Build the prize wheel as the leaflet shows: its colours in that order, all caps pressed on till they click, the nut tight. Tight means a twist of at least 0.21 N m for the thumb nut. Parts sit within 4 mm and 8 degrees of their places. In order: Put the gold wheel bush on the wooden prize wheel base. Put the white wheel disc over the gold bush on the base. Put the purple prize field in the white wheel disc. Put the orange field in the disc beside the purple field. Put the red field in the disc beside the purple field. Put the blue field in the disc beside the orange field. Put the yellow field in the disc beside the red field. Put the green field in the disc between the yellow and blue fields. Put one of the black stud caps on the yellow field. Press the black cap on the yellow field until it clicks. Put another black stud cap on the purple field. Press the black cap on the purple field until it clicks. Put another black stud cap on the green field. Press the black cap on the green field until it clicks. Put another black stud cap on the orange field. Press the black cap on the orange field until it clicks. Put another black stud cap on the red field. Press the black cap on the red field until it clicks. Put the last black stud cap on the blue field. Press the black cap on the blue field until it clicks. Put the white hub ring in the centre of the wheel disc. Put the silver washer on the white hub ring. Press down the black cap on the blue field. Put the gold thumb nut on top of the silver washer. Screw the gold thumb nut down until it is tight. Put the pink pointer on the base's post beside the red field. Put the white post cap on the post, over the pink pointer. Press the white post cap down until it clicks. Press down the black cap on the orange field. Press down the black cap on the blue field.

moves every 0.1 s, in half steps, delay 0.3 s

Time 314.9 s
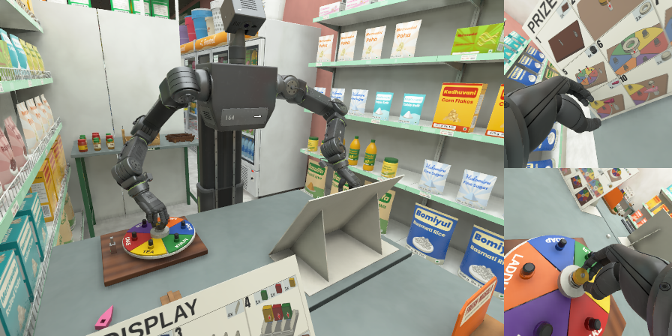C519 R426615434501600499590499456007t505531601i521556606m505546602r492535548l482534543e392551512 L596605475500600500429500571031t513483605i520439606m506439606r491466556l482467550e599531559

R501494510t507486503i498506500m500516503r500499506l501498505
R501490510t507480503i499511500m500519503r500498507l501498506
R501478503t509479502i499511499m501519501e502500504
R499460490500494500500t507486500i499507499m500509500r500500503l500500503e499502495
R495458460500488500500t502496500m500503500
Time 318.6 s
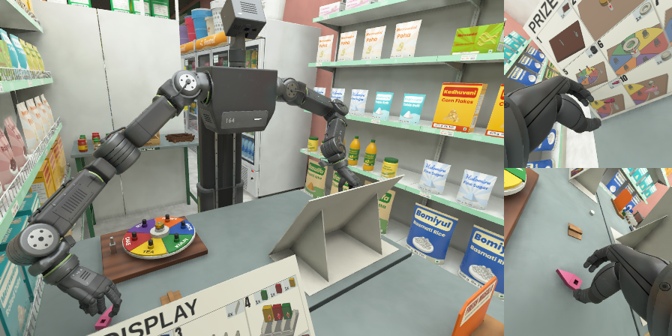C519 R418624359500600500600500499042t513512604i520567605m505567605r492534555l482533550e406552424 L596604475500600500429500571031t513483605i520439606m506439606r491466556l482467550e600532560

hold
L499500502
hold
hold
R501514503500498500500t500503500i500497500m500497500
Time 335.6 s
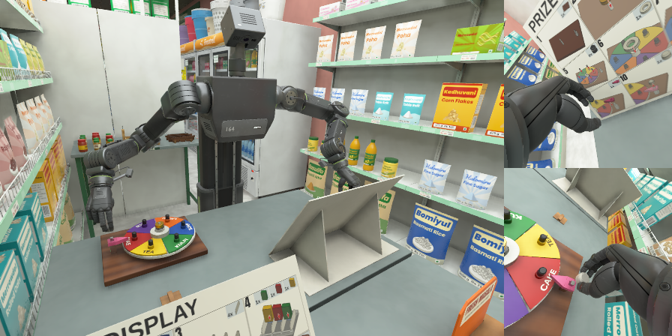C519 R396606417500600500534500406015t513525604i520552606m506553605r492535549l482534544e391561512 L596605475500600500429500571031t513483605i520439606m506439606r491466556l482467550e601534560

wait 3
R501502498
R503502499
hold
Rt500509498m499498499
hold
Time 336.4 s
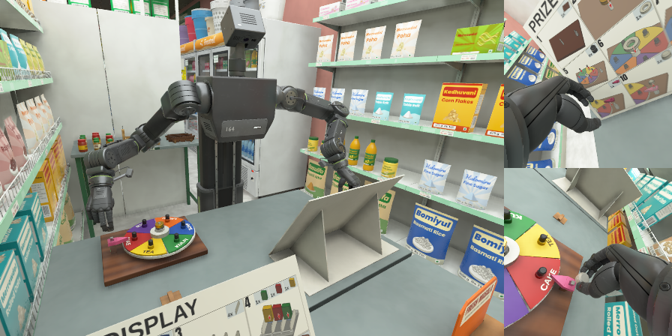C519 R396606417500600500534500406015t514524605i521552606m506552605r492535549l482534544e391561512 L596605476500600500429500571031t513483605i520439606m506439606r491466556l482467550e601534560

hold
R500520500e518520497
R500536500e533536496
R500540500e533536496
R500530500e521524496
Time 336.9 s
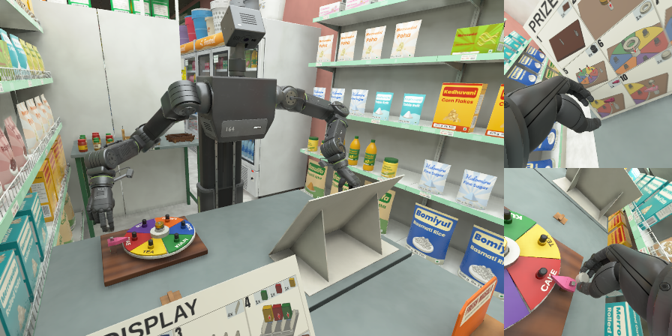C519 R396606417500600500534500406015t513524605i521552606m505553605r492535549l482534544e391561512 L596605476500600500429500571031t513483605i520439606m506439606r491466556l482467550e601534560

R499518497
R499510497
hold
R502502501
hold
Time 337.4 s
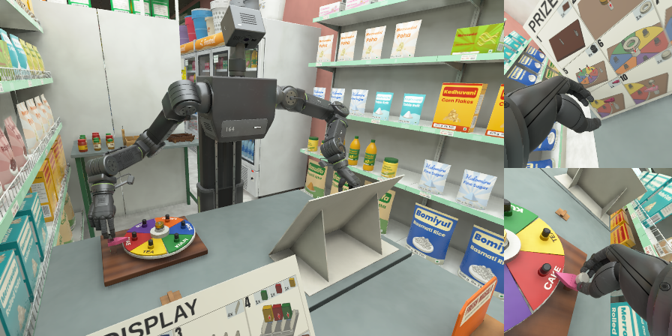C519 R396612417500600500534500406015t513524605i521552606m505553605r492535549l482534544e396566511 L596605476500600500429500571031t513483605i520439606m506439606r491466556l482467550e601534560

R502502504
R500502504
Rt501508498m501498500
R495502504i498493498m501497500
R495502501
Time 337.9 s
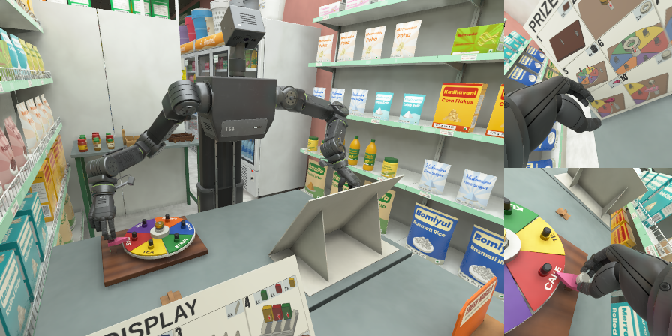C519 R396613417500600499534500406015t512524605i521552606m505553605r492535549l482534544e396566511 L596605476500600500429500571031t513483605i520439606m506439606r491466556l482467550e601534560

R496500500
R498500496
hold
R501502498
R501504498
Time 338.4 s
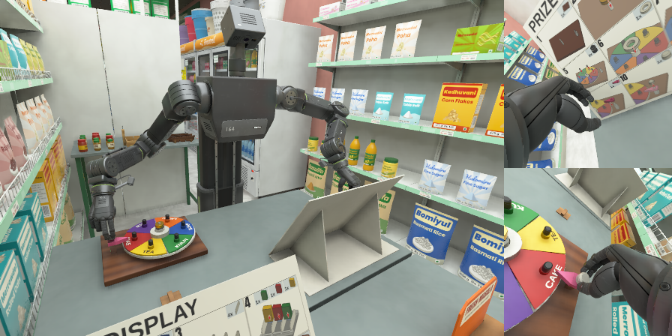C519 R396613417500600500534500406015t512524605i520552606m506553606r492535549l482534544e396566512 L596605475500600500429500571031t513483605i520439606m506439606r491466556l482467550e601534560

R502506501
hold
hold
hold
hold
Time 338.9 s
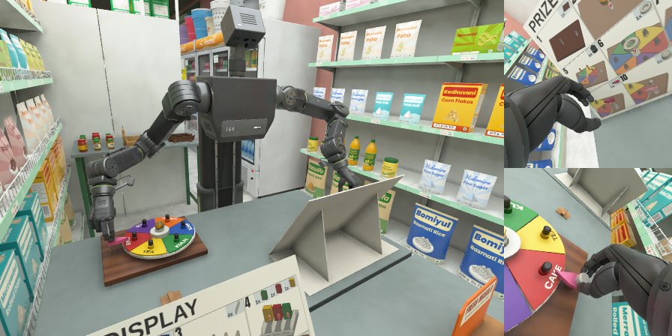C519 R396614417500600500534500406015t512524605i520552606m506553606r492535549l482534544e396567511 L596605476500600500429500571031t513483605i520439606m506439606r491466556l482467550e601534560

R500504500
R500508500
hold
hold
hold
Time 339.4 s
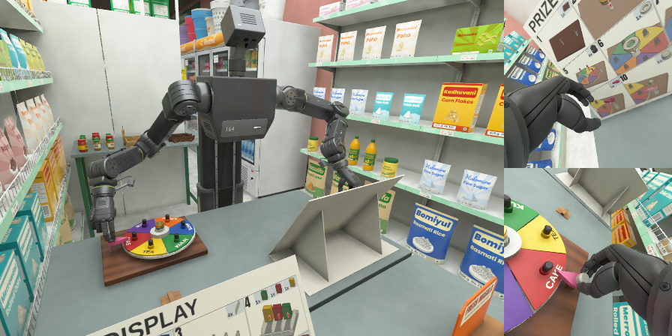C519 R396614417500600500534500406015t512524605i520552606m506553606r492535549l482534544e396567511 L596605476500600500429500571031t513483605i520439606m506439606r491466556l482467550e601534560

R500500500t502507499i499496499
R500498500t501502500i500499500m500499500
R500494500t500499500i500501500m500501500
R500490500t500499500i500501500m500502500
R500484496t500498500i500502500m500502500
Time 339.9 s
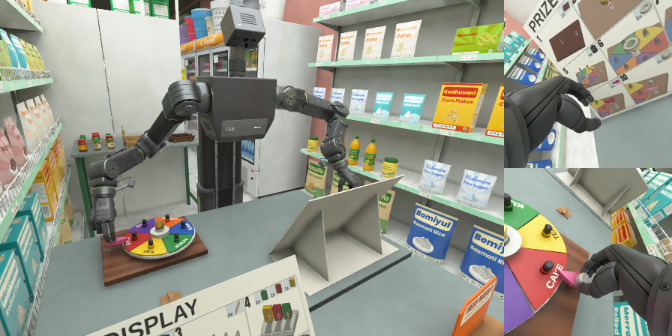C519 R396615417500600500534500406016t512524605i520552606m506553605r492535549l482534544e397567511 L596605476500600500429500571031t513483605i520439606m506439606r491466556l482467550e601534560

R502480492t500498500i500503500m500503500
R504480486t500495500i500507500m500506500r500500501l500500501
R507484481t500494500i500509500m500508500r500498502
R506490478r500498503
R507496476i500503499r500498503l501498503
